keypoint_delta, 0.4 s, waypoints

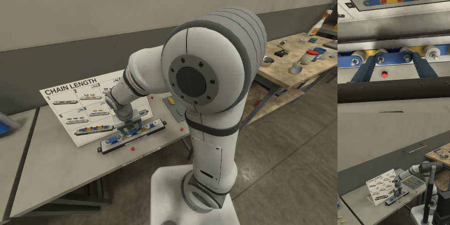R -187 517 314, 0 100 0, 89 0 46, 74. Base. Camera 1434, 0 77 64, 100 0 0

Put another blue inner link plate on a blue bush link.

R500500500487501493513501507 B500500500
